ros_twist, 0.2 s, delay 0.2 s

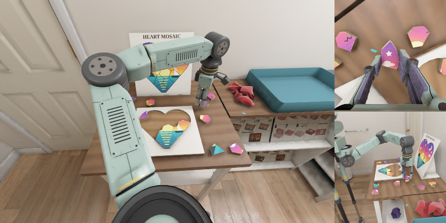R 693 -212 909, 0 0 -100, -86 52 0, 36. Base. Head -5 46. Camera 236 -7 1317, 69 -6 -72, -9 -100 0

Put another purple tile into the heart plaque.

twist: {linear: {x: -0.061, y: 0.068, z: 0.014}, angular: {x: -0.01, y: -0.01, z: 1.57}}
gripper: {position: 0.032}
cmd_vel: {linear: {x: 0.000, y: 0.000}, angular: {z: 0.00}}
head: {pan: 0.00, tilt: 0.00}
